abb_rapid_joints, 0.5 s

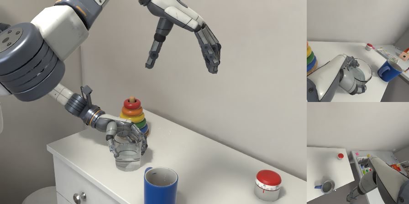R joints 108 25 -68 80 -110 99 -130, 525 -80 1180, 0 0 -100, 100 0 0, 96, tips 15 -12 123, 21 106 124, 4 106 125, -13 107 122, -28 104 102. L joints -10 57 -27 120 -6 -17 121, 417 129 856, 34 -80 -49, -93 -37 -3, 62, tips 15 -8 124, 21 -84 125, 4 -85 125, -12 -87 122, -28 -83 109. Torso joints 555. Camera 459 -736 1383, 2 92 -40, 100 -1 3
T_ROB_R: MoveAbsJ [107.6,24.9,-68.4,80.1,-109.8,99.3,-129.8], vmax, fine, tool0;
T_ROB_R: g_MoveTo 96.0;
T_ROB_R: Set_thumb [14.9,-11.9,123.1];
T_ROB_R: Set_index [21.1,105.6,124.2];
T_ROB_R: Set_middle [3.9,106.2,125.3];
T_ROB_R: Set_ring [-12.6,106.7,121.6];
T_ROB_R: Set_little [-28.2,104.3,102.2];
T_ROB_L: MoveAbsJ [-10.0,56.9,-26.9,119.9,-5.5,-16.8,121.2], vmax, fine, tool0;
T_ROB_L: g_MoveTo 62.1;
T_ROB_L: Set_thumb [14.9,-7.6,124.0];
T_ROB_L: Set_index [20.7,-84.0,125.0];
T_ROB_L: Set_middle [4.4,-85.5,125.3];
T_ROB_L: Set_ring [-12.1,-86.6,121.9];
T_ROB_L: Set_little [-27.5,-82.5,109.4];
Set_torso [554.6];

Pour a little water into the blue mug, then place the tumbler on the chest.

T_ROB_R: MoveAbsJ [107.6,24.9,-68.4,80.1,-109.7,99.3,-129.8], vmax, fine, tool0;
T_ROB_L: MoveAbsJ [-9.8,56.8,-27.2,119.8,-5.4,-17.0,121.0], vmax, fine, tool0;
T_ROB_L: g_MoveTo 73.1;
T_ROB_L: Set_thumb [15.2,-0.6,123.9];
T_ROB_L: Set_index [21.0,-91.7,125.1];
T_ROB_L: Set_middle [4.4,-92.7,125.6];
T_ROB_L: Set_ring [-12.1,-94.1,121.9];
T_ROB_L: Set_little [-27.5,-89.1,109.0];
